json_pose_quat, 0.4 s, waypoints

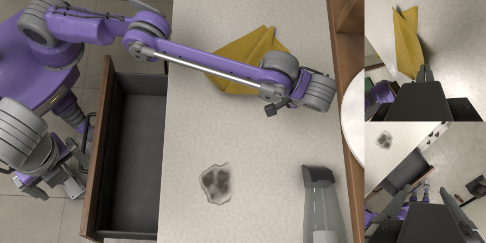R 426 -38 1196, 0 0 -100, 0 -100 0, 80. L 497 509 932, -53 10 -84, 85 2 -53, 2. Camera 698 6 1899, -27 26 -93, 67 74 1
{"right": {"position": [0.426, -0.038, 1.196], "rotation": [0.000, 1.000, 0.000, 0.000], "gripper": 0.080}, "left": {"position": [0.497, 0.509, 0.932], "rotation": [0.232, -0.681, -0.677, 0.156], "gripper": 0.002}}

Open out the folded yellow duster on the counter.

{"left": {"position": [0.525, 0.461, 0.923], "rotation": [0.330, -0.808, -0.481, 0.079], "gripper": 0.001}}
